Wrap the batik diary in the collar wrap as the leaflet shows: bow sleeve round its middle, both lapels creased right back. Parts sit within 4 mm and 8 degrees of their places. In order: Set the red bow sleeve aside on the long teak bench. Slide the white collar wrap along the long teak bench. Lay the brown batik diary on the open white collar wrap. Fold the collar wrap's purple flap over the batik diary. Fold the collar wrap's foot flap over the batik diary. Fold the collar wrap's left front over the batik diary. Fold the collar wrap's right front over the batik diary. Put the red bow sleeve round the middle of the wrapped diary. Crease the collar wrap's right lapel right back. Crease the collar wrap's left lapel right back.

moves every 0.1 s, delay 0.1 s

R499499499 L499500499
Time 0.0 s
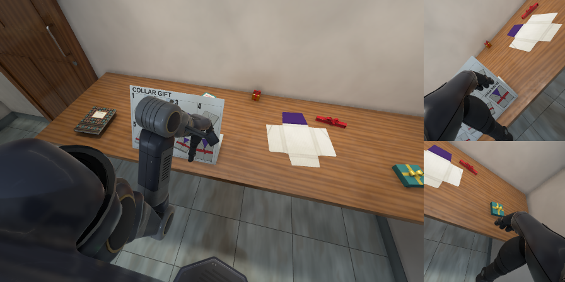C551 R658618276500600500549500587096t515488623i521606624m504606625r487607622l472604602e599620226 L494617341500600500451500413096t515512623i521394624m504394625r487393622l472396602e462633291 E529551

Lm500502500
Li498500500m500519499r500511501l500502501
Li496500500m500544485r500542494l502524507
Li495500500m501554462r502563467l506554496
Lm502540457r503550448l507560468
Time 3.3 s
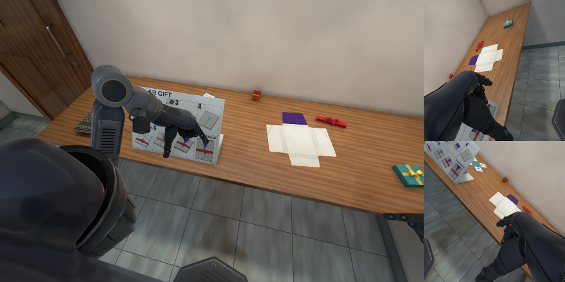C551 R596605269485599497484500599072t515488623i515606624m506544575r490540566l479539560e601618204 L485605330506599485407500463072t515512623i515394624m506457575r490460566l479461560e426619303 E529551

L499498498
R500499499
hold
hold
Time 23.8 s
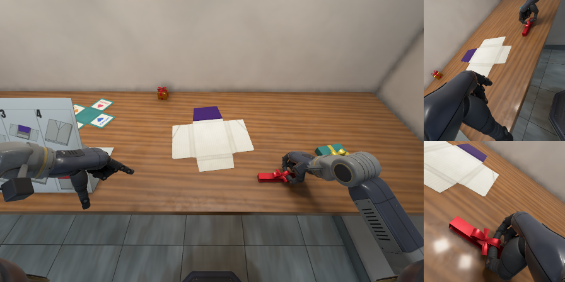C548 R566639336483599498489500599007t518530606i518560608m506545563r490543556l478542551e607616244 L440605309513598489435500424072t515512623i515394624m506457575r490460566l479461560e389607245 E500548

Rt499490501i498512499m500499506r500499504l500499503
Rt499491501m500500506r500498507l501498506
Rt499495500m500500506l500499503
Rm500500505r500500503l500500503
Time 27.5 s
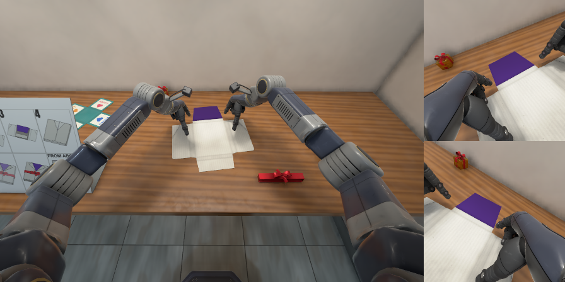C548 R522630397469594486476507597070t515488623i515601625m506544574r490540566l479539560e579590309 L479630392534594494502493400072t515512623i515394624m506457575r490460566l479461560e418597304 E500548

hold
hold
L500499500
L500499500
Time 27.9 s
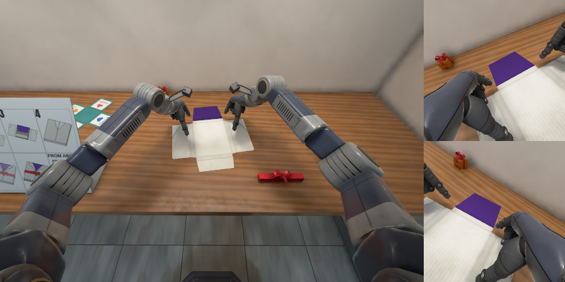C548 R522630397469594486477507597070t515488623i515601625m506544574r490540566l479539560e579590309 L479630392534594494502494400072t515512623i515394624m506457575r490460566l479461560e418597304 E500548

hold
hold
R500499499500500501500
hold
hold
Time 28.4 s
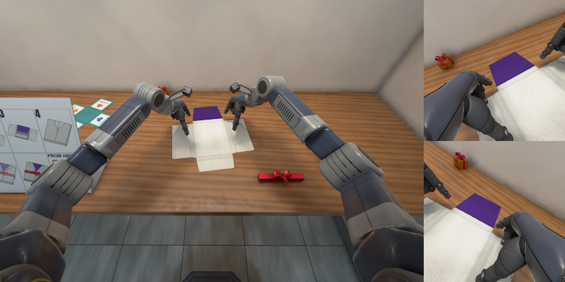C548 R522630397468594486477507597070t515488623i515602625m506544574r490540566l479539560e579590309 L479630392534594495502494400072t515512623i515394624m506457575r490460566l479461560e418597304 E500548

hold
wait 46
R501509499 L500509499
R501519498 L500518499
R500523498 L501523498
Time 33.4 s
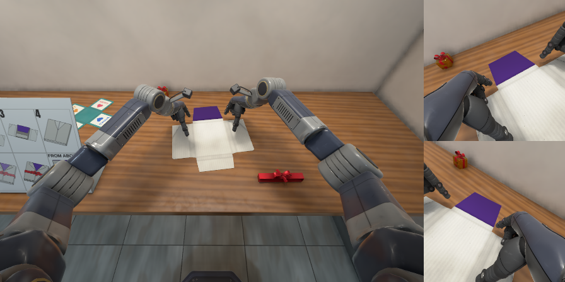C548 R522635397468594486476507597070t515488623i515602625m506544574r490540566l479539560e579592309 L479635392534594495502494400072t515512623i515394624m506457575r490460566l479461560e419599303 E500548

R500520499 L501521498e502506497
R500512499 L500512499
L499503499
hold
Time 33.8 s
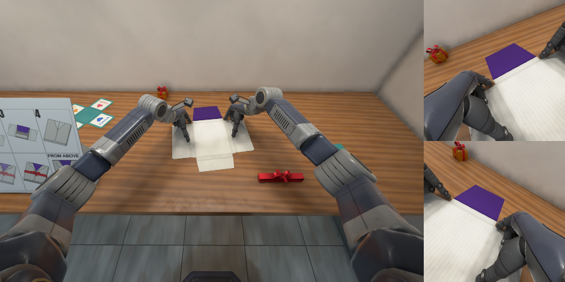C548 R522640397468594486476507597070t515488623i515602625m506544574r490540566l479539560e577594308 L479640392534594495502494400072t515512623i515394624m506457575r490460566l479461560e419600302 E500548

Ri500504498
Ri500505498
L500500499
R500502498i500506498 L501501499
R499503498
R499504498i500505498 L501501499
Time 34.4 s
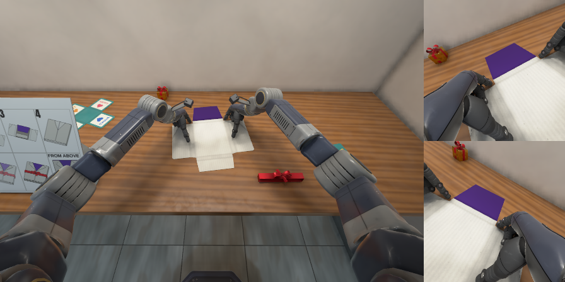C548 R521640397468594486477506597073t515488623i515607623m506544574r490540566l479539560e577595308 L479640392534594495502494400072t515512623i515394624m506457575r490460566l479461560e419601302 E500548

R499505498 L501502499
R499505498
Ri500501500 L501502499
Ri501500500
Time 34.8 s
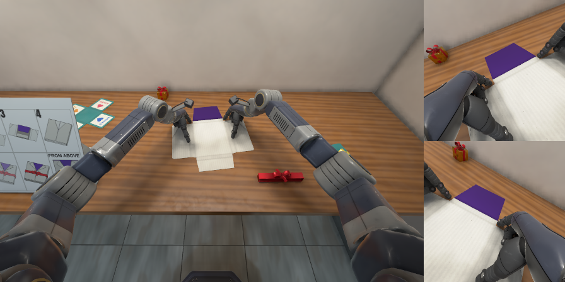C548 R521641398467594487477505597073t515488623i515608623m506544574r490540566l479539560e577596308 L479640392534594495502494400072t515512623i515394623m506457575r490460566l479461560e419601303 E500548

Ri500499500
Li500502501
Ri500498501
Ri500497501
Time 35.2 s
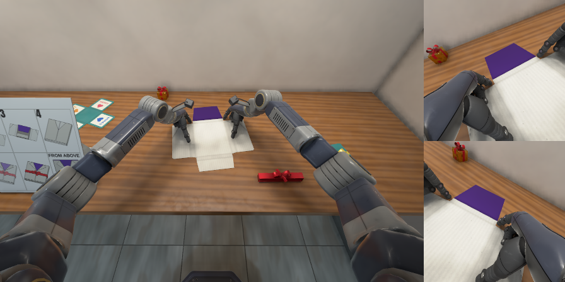C548 R521641398467594488477505597073t515488623i516608623m506544574r490540566l479539560e578596308 L479640393534594496502495400072t515512623i515394624m506457575r490460566l479461560e419601303 E500548

R499504499498499499500i500497501
Ri499496501 L500502499
R500503498497499499500 L499502499
R501503498496499498500 L499502499498500500500
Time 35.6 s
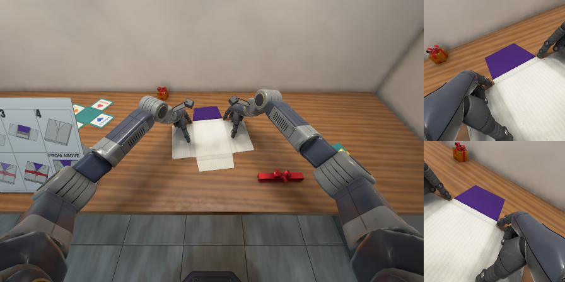C548 R521641398468594487476505597073t515488623i515608623m506544574r490540566l479539560e577595308 L479640393534594496502495400072t515512623i515394624m506457575r490460566l479461560e419601302 E500548

R500503496i500495502 L502502497
R497504492 L504503493
R496504482i500494502 L503503484498501500500
R497503472498501500500i500492503 L500502475498502500500
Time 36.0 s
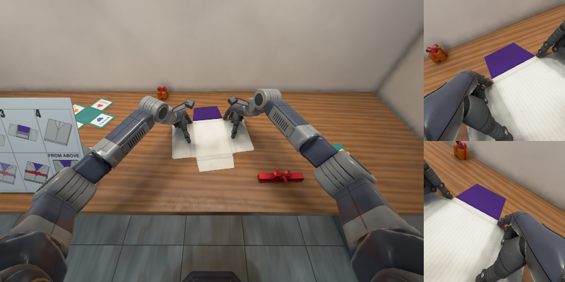C548 R520641393469594486476506597074t515488623i516610622m506544574r490540566l479539560e579596306 L480640388534594495501494400073t515512623i516392623m506457575r490460566l479461560e418602301 E500548

R497503464498502500500i500491503 L497502469499503500500i500504501
R496502460497502499500i500490503e518514482 L496502466499503500500e486511480
R496502457497503499500e517513481 L496502463498503500500e486511479
R496503456i499491502e515515478 L495502460498503500500i499501500e487513476
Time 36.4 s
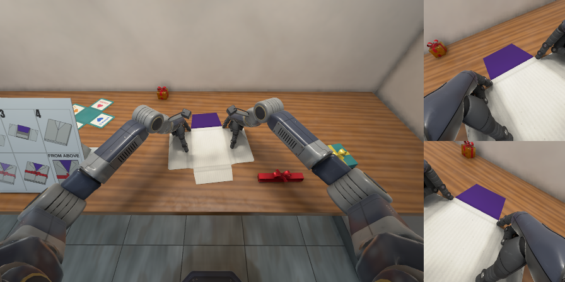C548 R519640377468594488481506598072t515488623i516606623m506544574r490540566l479539560e588604298 L478640374534594494497494400071t515512623i516396624m506457575r490460566l479461560e412608292 E500548

R496503453498502500500i499492502e513517477 L495502458498504500500e488514474
R495503452497503499500i499491502 L495502457498504500500i498500500e490514473
R495503451497503499500i499490502 L496502457498504500500i498499499e492513471
R495503451497503500500i499489503 L496502457498504500500i499499499e493512470
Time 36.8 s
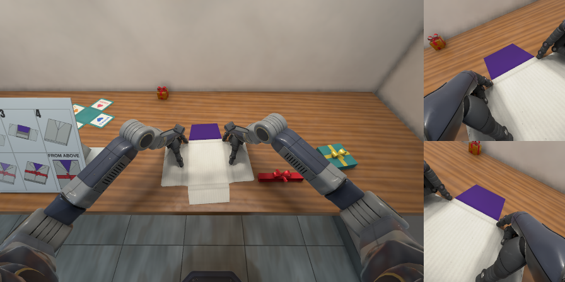C548 R517640360468594489485506599071t515488623i515604624m506544574r490540566l479539560e593611286 L476640359534594492493494400072t515512623i515395624m506457575r490460566l479461560e407615279 E500548

R495502452497503500500i499488503 L495501458498503501500i499500500
R495502454497502499500 L495500459498503501500
R495502457498501499500i500490502 L496500462498503500500i499499499
R495502460498501499500e500511480 L496501464e498508472
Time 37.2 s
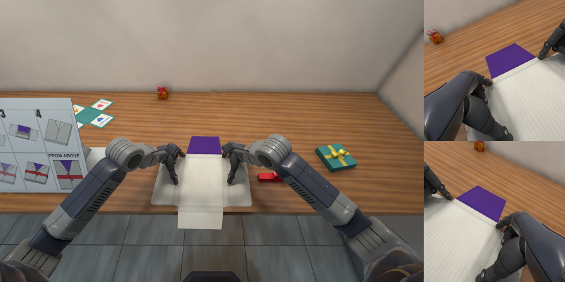C548 R515640340467594491489506599068t515488623i515598626m506544574r490540566l479539560e593619275 L473640340534594490489494401072t515512623i515395624m506457575r490460566l479461560e406620265 E500548

R496502465 L496501467
R497502471 L497500472499501501500
R498502482 L498501483i500498499
L499501494
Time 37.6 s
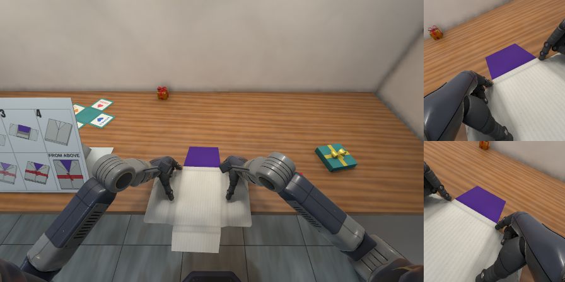C548 R514639331467594491490506599068t515487623i515596626m506544574r490540566l479539560e593622268 L472640331533594490488494401071t515512623i515397624m506457575r490460566l479461560e406623255 E500548

hold
Li500497499
Li500497498
L500500500
R500501501 L501499503i500497498
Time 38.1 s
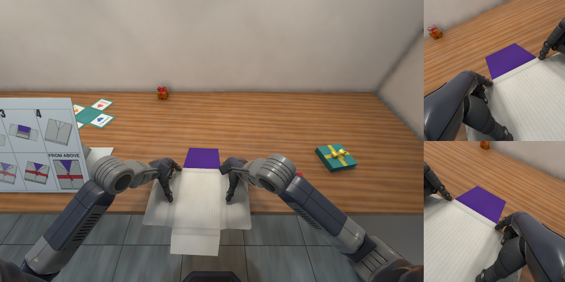C548 R514639330467594490490507599067t515487623i515596626m506544574r490540566l479539560e593622268 L472640331533594490488493401071t515512623i515396624m506457575r490460566l479461560e405622255 E500548

R500498504 L501496506
R501492505 L501491506
R501484505i500501500 L501483505
R500473502i500511498 L501473502i500497499
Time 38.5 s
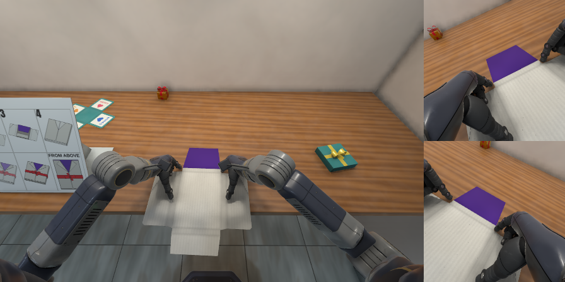C548 R514637332468594489490508599065t515488623i515592627m506544574r490540566l479539560e593620272 L472637333533594489488493401071t515512623i515397624m506457575r490460566l479461560e404621260 E500548

R499469500i500513497e503485523 L500469500i500498499
R500480499 L501480499
Ri500504499
hold
